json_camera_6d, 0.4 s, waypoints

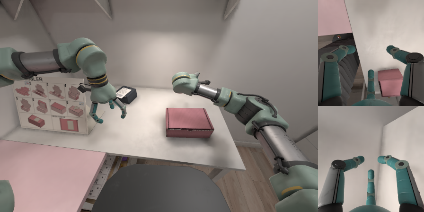R 214 -145 662, 49 -20 85, -42 80 43, 37, tips 0 -27 147, 23 14 146, -23 14 147. L -206 34 469, 0 76 65, -30 -62 72, 84, tips 0 49 146, 43 -25 147, -43 -25 146. Base. Camera 519, 0 -75 -67
{"right": {"position": [0.214, -0.145, 0.662], "rotation": [0.761, 0.570, -0.309, -0.421, 0.797, 0.433], "gripper": 0.037, "thumb": [0.000, -0.027, 0.147], "index": [0.023, 0.014, 0.146], "middle": [-0.023, 0.014, 0.147]}, "left": {"position": [-0.206, 0.034, 0.469], "rotation": [-0.953, 0.195, -0.231, -0.302, -0.624, 0.720], "gripper": 0.084, "thumb": [0.000, 0.049, 0.146], "index": [0.043, -0.025, 0.147], "middle": [-0.043, -0.025, 0.146]}, "base": [0.000, 0.000, 0.000]}

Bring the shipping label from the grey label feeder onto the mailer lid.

{"right": {"position": [0.213, -0.145, 0.661], "rotation": [0.761, 0.570, -0.309, -0.420, 0.797, 0.434], "gripper": 0.038, "thumb": [0.000, -0.027, 0.147], "index": [0.023, 0.014, 0.147], "middle": [-0.023, 0.014, 0.146]}, "left": {"position": [-0.207, 0.034, 0.470], "rotation": [-0.953, 0.196, -0.230, -0.302, -0.625, 0.720], "gripper": 0.084, "thumb": [0.000, 0.049, 0.146], "index": [0.043, -0.025, 0.147], "middle": [-0.043, -0.025, 0.146]}, "base": [0.000, -0.001, 0.149]}
